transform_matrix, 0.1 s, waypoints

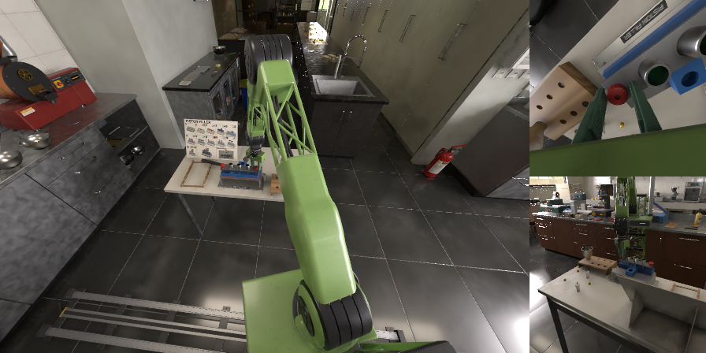R 842 74 149, 0 0 -100, 64 77 0, 37. Base. Camera 19 179 938, 68 -13 -72, -19 -98 0
matrix: -0.771 0.637 -0.002 0.842 0.637 0.771 0.003 0.074 0.003 0.001 -1.000 0.149; gripper: 0.037
base: 0.000 0.000 0.000

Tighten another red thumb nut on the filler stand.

matrix: -0.991 0.134 0.004 0.842 0.134 0.991 0.003 0.074 -0.004 0.003 -1.000 0.149
